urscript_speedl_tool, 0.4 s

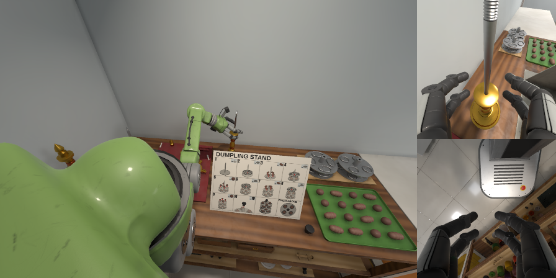R 237 851 -116, 0 100 0, -64 0 77, 29, tips 18 -23 147, 18 23 146, -18 23 146, -18 -23 147. L 141 548 679, 78 57 24, 30 0 -95, 64, tips 19 40 146, 18 -40 146, -18 -39 147, -18 40 147. Base. Head 50 42. Camera 1593, 0 67 74, 100 0 0

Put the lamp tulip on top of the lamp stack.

speedl(in_tool([0.000, 0.000, 0.000, 0.00, 0.00, 0.00]), a=5) # right
rq_move(196) # right
set_thumb([0.000, 0.000, 0.000]) # right
set_index([0.000, 0.000, 0.000]) # right
set_middle([0.000, 0.000, 0.000]) # right
set_ring([0.000, 0.000, 0.000]) # right
speedl(in_tool([-0.078, -0.029, -0.126, 0.00, 0.00, 0.00]), a=5) # left
rq_move(125) # left
set_thumb([0.000, 0.000, 0.000]) # left
set_index([0.000, 0.000, 0.000]) # left
set_middle([0.000, 0.000, 0.000]) # left
set_ring([0.000, 0.000, 0.000]) # left
set_base([0.000, 0.000, 0.000])
set_head([0.00, 0.00])
